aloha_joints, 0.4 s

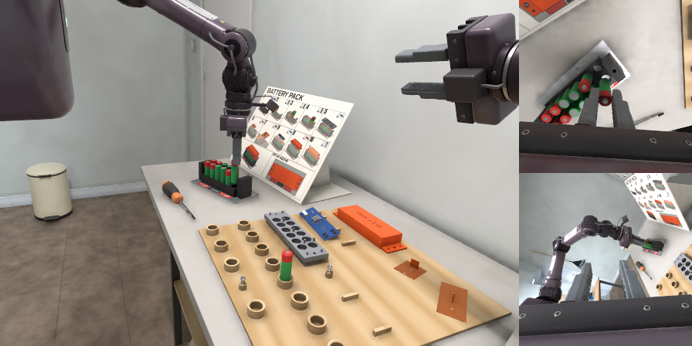R joints 83 68 -94 86 -10 71 134, 545 -199 368, 0 100 -9, 43 -8 -90, 36. L joints 101 42 -125 89 -62 8 -73, 518 263 111, 0 0 -100, -50 -87 0, 17. Torso joints 839. Base. Camera 119 -520 389, 49 81 -34, 86 -50 5
[1.764, 0.729, -2.183, 1.552, -1.090, 0.148, -1.278, 0.15, 1.443, 1.185, -1.643, 1.495, -0.175, 1.239, 2.331, 0.33, 0.839, 0.000, 0.000, 0.000]

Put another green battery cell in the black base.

[1.756, 0.729, -2.184, 1.549, -1.081, 0.143, -1.280, 0.00, 1.442, 1.185, -1.643, 1.495, -0.175, 1.239, 2.331, 0.33, 0.840, 0.000, 0.000, 0.000]
